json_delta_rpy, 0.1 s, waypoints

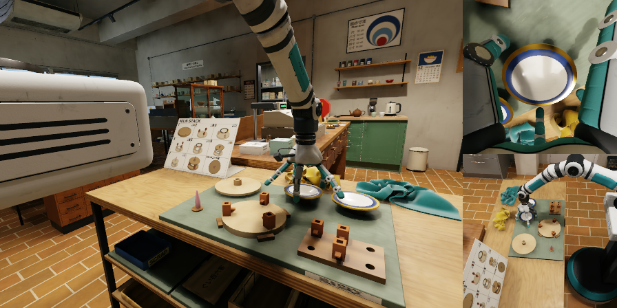R 705 -109 52, 0 0 -100, 100 0 0, 140, tips 0 -78 147, 112 -36 130, 46 63 147, -46 63 147, -112 -37 129. Base. Camera 40 -279 325, 81 54 -22, 55 -84 -4

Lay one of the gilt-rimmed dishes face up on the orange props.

{"arm": {"position": {"x": 0.0, "y": 0.0, "z": 0.1}, "rotation": {"roll": -0.1, "pitch": 0.0, "yaw": 0.7}, "thumb": {"thumb_x": 0.0, "thumb_y": 1.0, "thumb_z": 0.0}, "index": {"index_x": 1.7, "index_y": -0.5, "index_z": -1.2}, "middle": {"middle_x": 0.3, "middle_y": 0.2, "middle_z": -0.1}, "ring": {"ring_x": -0.1, "ring_y": 0.4, "ring_z": -0.1}, "little": {"little_x": 0.1, "little_y": 0.0, "little_z": 0.1}}, "base": {"forward": 0.3, "left": 0.1, "turn_left": 0.0}}
